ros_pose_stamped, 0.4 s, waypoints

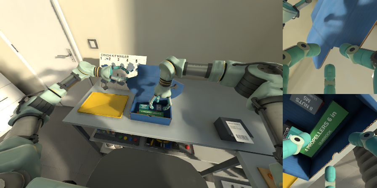R 496 -20 981, -9 9 -99, -99 -11 8, 64, tips 0 -39 147, 34 19 146, -35 21 146. L 604 197 1089, 24 -94 -24, 34 31 -89, 33, tips 0 24 146, 21 -12 146, -21 -12 147. Base. Head 9 42. Camera 109 18 1412, 73 12 -67, 16 -99 0
right_pose: {position: {x: 0.4964, y: -0.0196, z: 0.9808}, orientation: {x: -0.743, y: 0.666, z: 0.064, w: 0.004}}
right_gripper: {position: 0.0637}
right_thumb: {thumb_x: 0.0000, thumb_y: -0.0395, thumb_z: 0.1467}
right_index: {index_x: 0.0341, index_y: 0.0194, index_z: 0.1465}
right_middle: {middle_x: -0.0353, middle_y: 0.0208, middle_z: 0.1463}
left_pose: {position: {x: 0.6040, y: 0.1968, z: 1.0895}, orientation: {x: 0.066, y: 0.785, z: -0.582, w: 0.202}}
left_gripper: {position: 0.0325}
left_thumb: {thumb_x: 0.0000, thumb_y: 0.0245, thumb_z: 0.1465}
left_index: {index_x: 0.0209, index_y: -0.0124, index_z: 0.1462}
left_middle: {middle_x: -0.0207, middle_y: -0.0122, middle_z: 0.1470}
base: {forward: 0.0000, left: 0.0000, turn_left: 0.000}
head: {pan: 0.166, tilt: 0.733}

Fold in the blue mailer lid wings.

right_pose: {position: {x: 0.5157, y: -0.1589, z: 0.9948}, orientation: {x: -0.827, y: 0.514, z: 0.117, w: 0.196}}
right_gripper: {position: 0.0510}
right_thumb: {thumb_x: 0.0000, thumb_y: -0.0327, thumb_z: 0.1467}
right_index: {index_x: 0.0277, index_y: 0.0158, index_z: 0.1466}
right_middle: {middle_x: -0.0296, middle_y: 0.0170, middle_z: 0.1465}
left_pose: {position: {x: 0.6274, y: 0.1937, z: 1.0891}, orientation: {x: 0.112, y: 0.780, z: -0.594, w: 0.164}}
left_gripper: {position: 0.0324}
left_thumb: {thumb_x: 0.0000, thumb_y: 0.0240, thumb_z: 0.1460}
left_index: {index_x: 0.0212, index_y: -0.0125, index_z: 0.1462}
left_middle: {middle_x: -0.0205, middle_y: -0.0122, middle_z: 0.1467}
base: {forward: 0.0002, left: 0.0000, turn_left: 0.000}
